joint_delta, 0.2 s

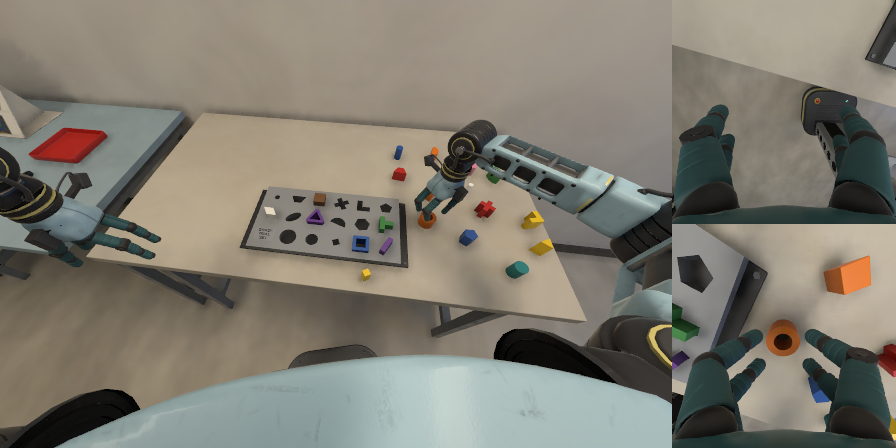R joints 63 64 -71 100 -102 86 -73, 470 -327 57, 0 0 -100, 29 -96 0, 43, tips 19 -29 131, 19 30 131, -19 30 131, -19 -29 131. L joints 87 91 -83 118 -88 94 -63, 378 398 165, 0 0 -100, 0 -100 0, 112, tips 19 66 131, 19 -66 131, -19 -66 131, -19 66 131. Torso joints 730. Base. Camera 123 -8 561, 55 -7 -83, -13 -99 0

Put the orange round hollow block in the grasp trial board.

R497502499504498496502502t500498500i500501500m500501500r500498500 B500500500
